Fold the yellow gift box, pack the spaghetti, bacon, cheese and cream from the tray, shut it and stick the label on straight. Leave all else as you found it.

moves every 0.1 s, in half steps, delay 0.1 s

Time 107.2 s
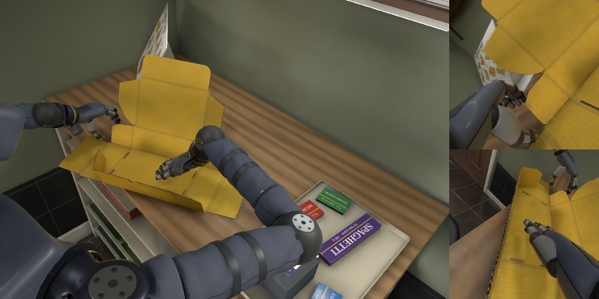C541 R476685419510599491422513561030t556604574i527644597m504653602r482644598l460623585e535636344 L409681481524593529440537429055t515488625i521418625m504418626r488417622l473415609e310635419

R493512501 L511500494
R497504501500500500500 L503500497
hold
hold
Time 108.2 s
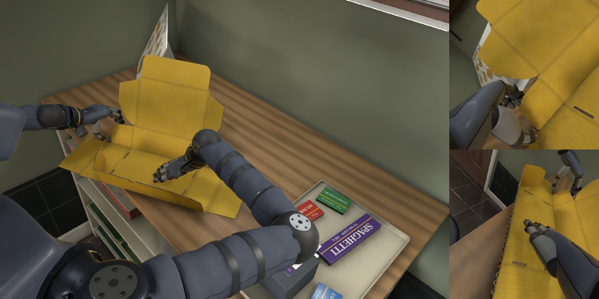C541 R475687420511599492422514561030t556604574i527644597m504653602r482644598l460623585e534637345 L412681480524593529440537429055t515488625i521418625m504418626r488417622l473415609e311636420

hold
R500504500
R498508499
R498512499
R500512500
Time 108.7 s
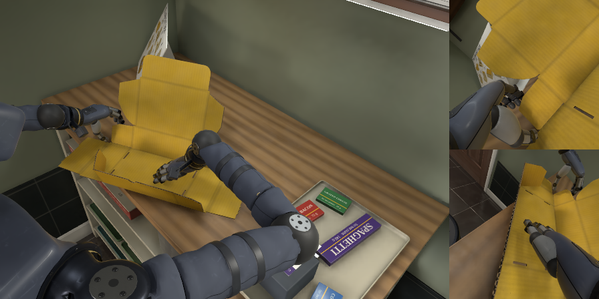C541 R474689420511599492422514561030t556604574i527644597m504653602r482644598l460623585e534638345 L412681480524593529440537429055t515488625i521418625m504418626r488417622l473415609e311636420

R500512500
R500512500
R500512500
R501514498m500501500
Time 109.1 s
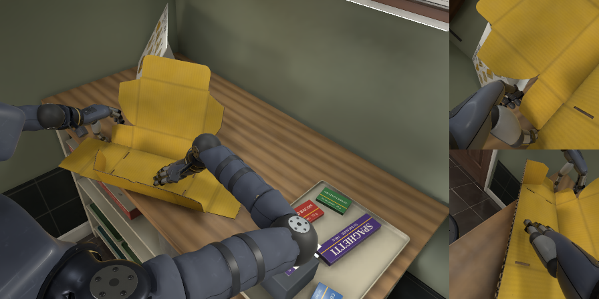C541 R474691420511599492422513561030t556604574i527644597m504654601r482644598l460623585e534639345 L412681480524593529440537429055t515488625i521418625m504418626r488417622l473415609e311636420

R501512498m500501500
Rm500499502
Rm500496505
Rm500495506
R500506500
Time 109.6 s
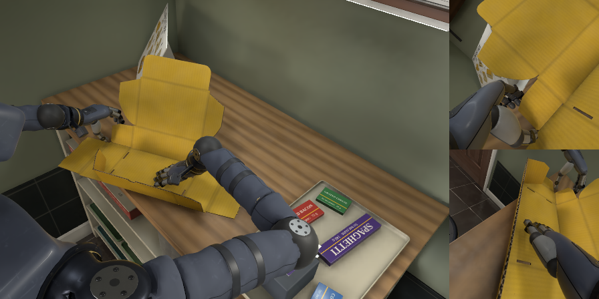C541 R474692420510599493422512561031t556604574i527644597m504656598r482644598l460623585e534640344 L412681480524593529440537429055t515488625i521418625m504418626r488417622l473415609e311636420

R500508500m500495506 L499500497
R500512500m500494507 L497500492
L494498489499502502500
R501512498m500493508 L493496484
L492496482497502501500
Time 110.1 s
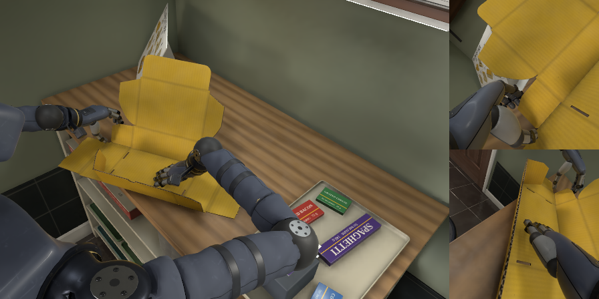C541 R474692420509599494422511561031t556604574i527644597m505656599r482644598l460623585e534640344 L412681478523593529440537429055t515488625i521418625m504418626r488417622l473415609e310635419

R501512498m500492509 L492496477497502501500
R501514498 L492496477497502503500
Rm500491510 L492496477497504503500
L495494474497506503500
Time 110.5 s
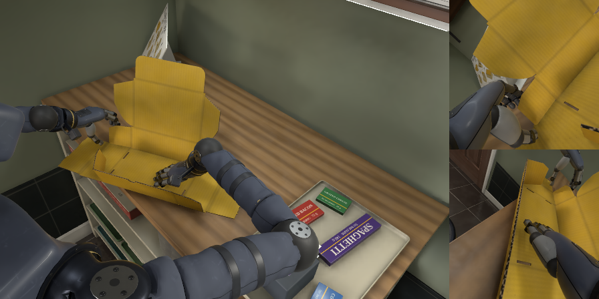C541 R474693420508600495422510561031t556604574i527644597m505656599r482644598l460623585e534641344 L410680473523594527439535429055t515488625i521417625m504418626r488417622l473415609e308634418

Rm500490511 L499492470497506503500
R501514498m499489512 L505488467497506503500
L509488467497508503500
Rm499489512 L513488473496508505500
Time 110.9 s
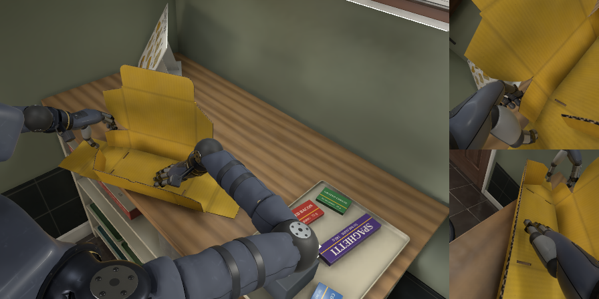C541 R474693420508600495422509561031t556604574i527644597m505656599r482644598l460623585e534641344 L409678466522595524435532431055t515488625i521417625m504418626r488417622l473415609e306632416

Rm500488512 L516488481494508504500i501502500
L525486482494510504500i502503500
Rm499488512 L531488482496510505500
L536488484496510505500i502503500
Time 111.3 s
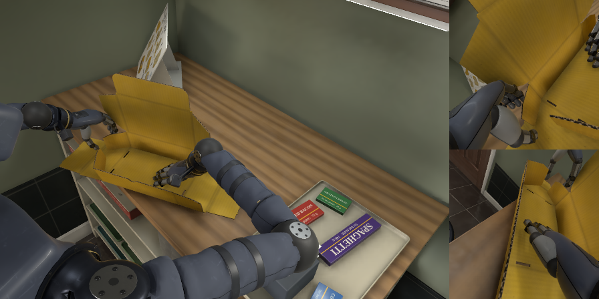C541 R474692420507600496422508561030t556604574i527644597m504654601r482644598l460623585e534641343 L411676462520596519431527433055t515488625i520417625m503419626r488417622l473415609e307631417

R501518496m501489511 L540486486497510507500m502497500
Rm502490510 L537490493497508507500
L532494500496506505500
Rm502490510 L527500502497504503500e529494520
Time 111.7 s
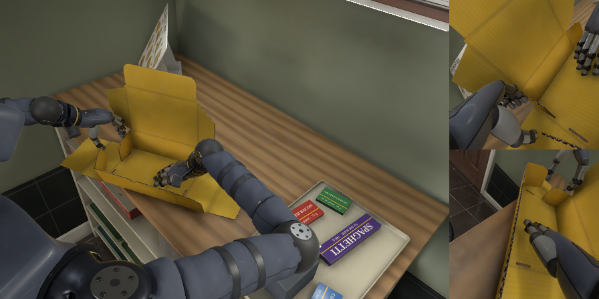C541 R474692420507600496422508562030t556604574i527644597m503653602r482644598l460623585e534641343 L418673459516597515426522436054t515488625i521420625m504418626r488417622l473415609e313632422

L526502504499504504500i501499500
Rm502490510 L526504506499504504500i500498500
Rm503490510 L525504508497502503500i500497500
L522504509497502501500
